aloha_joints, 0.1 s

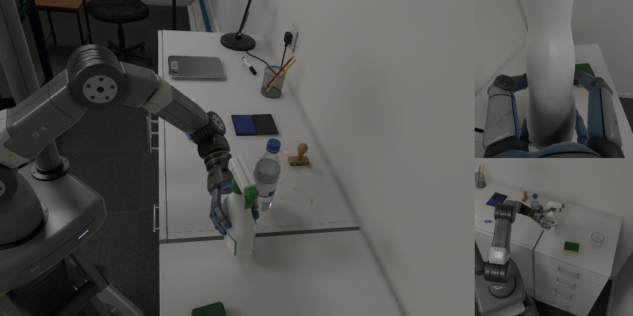R joints -59 46 88 -74 76 -85, 428 268 134, 79 -49 -37, -56 -35 -75, 70, tips 0 -42 123, 36 0 123, 0 41 123, -48 0 123. Torso joints 201. Camera 635 -148 723, -37 65 -66, 81 58 12
[-1.032, 0.794, 1.532, -1.286, 1.324, -1.480, 0.55, 0.000, -0.042, 0.123, 0.036, 0.000, 0.123, 0.000, 0.041, 0.123, -0.048, 0.000, 0.123, 0.201]

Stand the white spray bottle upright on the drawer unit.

[-0.982, 0.827, 1.541, -1.432, 1.281, -1.536, 0.44, 0.000, -0.011, 0.111, -0.008, -0.004, 0.099, 0.005, -0.001, 0.105, -0.003, -0.005, 0.108, 0.201]
